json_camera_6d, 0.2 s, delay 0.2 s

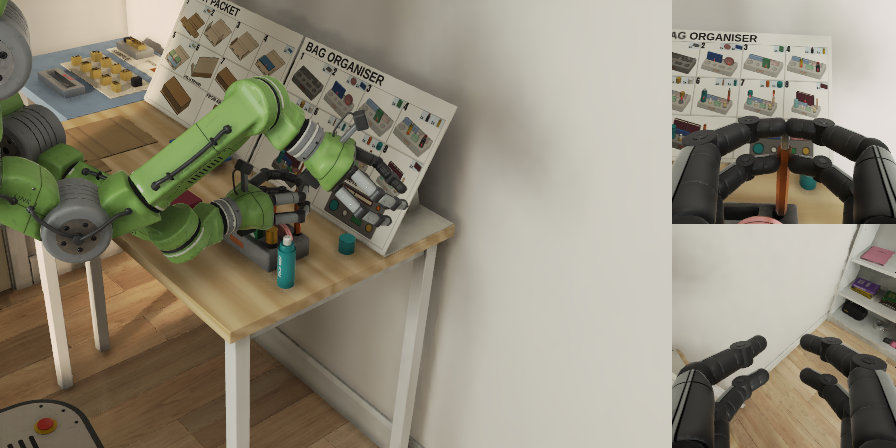R 84 -33 1286, 78 54 30, -5 53 -85, 30, tips 18 -23 146, 18 23 147, -18 23 146, -18 -23 147. L -62 -64 1488, 74 -32 59, 67 42 -62, 0, tips 18 8 129, 18 -5 130, -18 -11 130, -18 11 130. Base. Camera 878, 6 -85 -53
{"right": {"position": [0.084, -0.033, 1.286], "rotation": [0.618, -0.651, -0.441, -0.048, 0.529, -0.847], "gripper": 0.030, "thumb": [0.018, -0.023, 0.146], "index": [0.018, 0.023, 0.147], "middle": [-0.018, 0.023, 0.146], "ring": [-0.018, -0.023, 0.147]}, "left": {"position": [-0.062, -0.064, 1.488], "rotation": [0.052, -0.853, -0.519, 0.669, 0.416, -0.617], "gripper": 0.000, "thumb": [0.018, 0.008, 0.129], "index": [0.018, -0.005, 0.130], "middle": [-0.018, -0.011, 0.130], "ring": [-0.018, 0.011, 0.130]}, "base": [0.000, 0.000, 0.000]}

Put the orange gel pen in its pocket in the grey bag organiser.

{"right": {"position": [0.085, -0.032, 1.285], "rotation": [0.618, -0.651, -0.441, -0.048, 0.528, -0.848], "gripper": 0.030, "thumb": [0.018, -0.023, 0.146], "index": [0.018, 0.023, 0.147], "middle": [-0.018, 0.023, 0.146], "ring": [-0.018, -0.023, 0.147]}, "left": {"position": [-0.061, -0.064, 1.492], "rotation": [0.073, -0.861, -0.503, 0.664, 0.418, -0.620], "gripper": 0.000, "thumb": [0.018, 0.006, 0.128], "index": [0.018, 0.000, 0.126], "middle": [-0.018, -0.004, 0.126], "ring": [-0.018, 0.005, 0.126]}, "base": [0.000, 0.000, 0.000]}
